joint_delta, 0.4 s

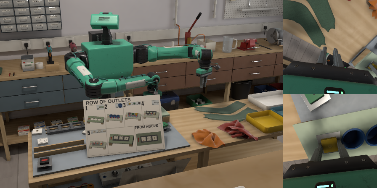R joints 83 -2 -89 91 83 -91 97, 476 154 90, 0 0 -100, -8 -100 0, 43. L joints 91 78 -79 102 -87 101 -138, 517 502 211, 0 -1 -100, 30 -95 1, 20. Torso joints 599. Base. Camera 2071 -631 942, -84 37 -39, 41 91 0

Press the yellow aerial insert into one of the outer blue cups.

R499500499499500500500516 B500500500
